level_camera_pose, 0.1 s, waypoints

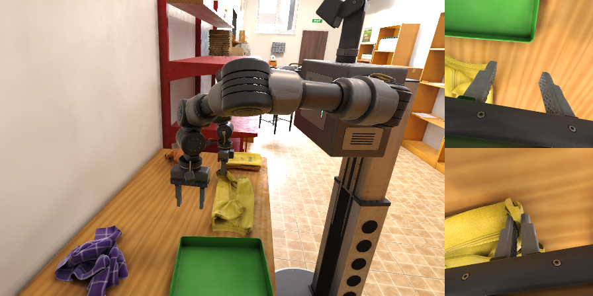R 29 562 1146, 0 100 0, 13 0 99, 7. L -80 462 711, 0 100 0, -99 0 14, 60. Base. Camera 1414, 2 36 93, 100 -4 0
R507640536500600500513500599007 L480615428500600500401500514060 B500500500

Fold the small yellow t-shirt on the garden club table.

R508646545500600500513500599008
